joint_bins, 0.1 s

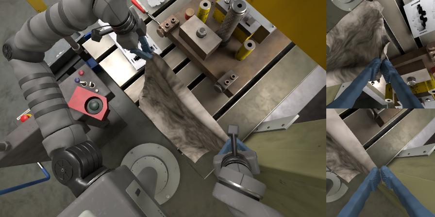R joints 147 25 -111 125 130 -79 -126, 423 -39 342, 47 5 -88, 78 -49 39, 2. L joints 115 78 -82 112 -112 125 -46, 428 373 343, 19 -24 -95, 68 73 -4, 2. Camera 259 110 947, 13 14 -98, 74 -68 0

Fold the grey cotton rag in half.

127 141 136 131 138 131 119 7 134 131 131 127 131 138 100 2
